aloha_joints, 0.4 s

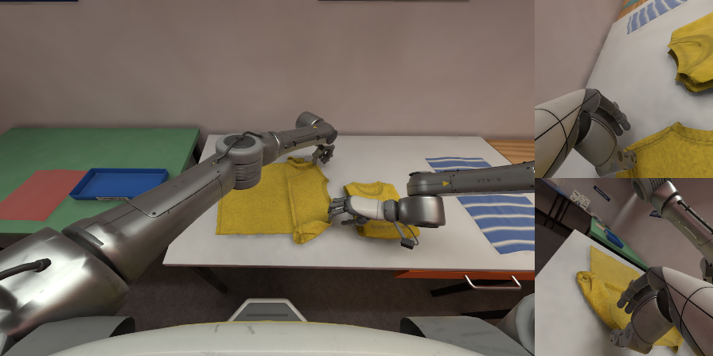R joints 74 83 -115 117 -146 -16 -147, 427 -249 873, 15 32 -94, 39 85 35, 33, tips 14 26 134, 25 76 135, 7 75 135, -11 76 131. L joints 81 -9 -77 32 86 -45 -9, 715 -238 864, -4 7 -100, -47 88 8, 33, tips 15 -26 134, 25 -75 135, 6 -76 135, -11 -76 132. Torso joints 757. Base. Head 0 50. Camera 132 -6 1451, 64 0 -77, 0 -100 0
[1.411, -0.149, -1.343, 0.551, 1.499, -0.786, -0.159, 0.32, 0.015, -0.026, 0.134, 0.025, -0.075, 0.135, 0.006, -0.076, 0.135, -0.011, -0.076, 0.132, 1.292, 1.450, -2.010, 2.045, -2.544, -0.275, -2.572, 0.32, 0.014, 0.026, 0.134, 0.025, 0.076, 0.135, 0.007, 0.075, 0.135, -0.011, 0.076, 0.131, 0.757, 0.000, 0.000, 0.000, 0.001, 0.874]

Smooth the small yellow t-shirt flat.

[1.437, 0.123, -1.487, 1.076, 1.275, -0.691, 0.370, 0.36, 0.015, -0.024, 0.134, 0.025, -0.077, 0.135, 0.006, -0.077, 0.135, -0.011, -0.078, 0.132, 1.463, 1.506, -2.106, 2.125, -2.559, -0.229, -2.478, 0.36, 0.014, 0.024, 0.134, 0.025, 0.077, 0.135, 0.007, 0.077, 0.135, -0.011, 0.078, 0.131, 0.757, 0.000, 0.000, 0.000, 0.002, 0.874]
